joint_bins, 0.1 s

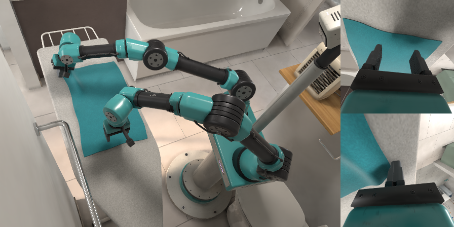R joints 10 67 32 -12 57 -112, 888 -438 902, 38 8 -92, 90 21 39, 0. L joints -29 51 84 -21 57 146, 660 -39 963, 0 1 -100, 98 22 0, 68. Camera 737 456 1939, -28 -48 -83, -96 22 19

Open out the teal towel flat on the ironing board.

128 127 128 128 130 128 1 128 128 128 128 128 128 184
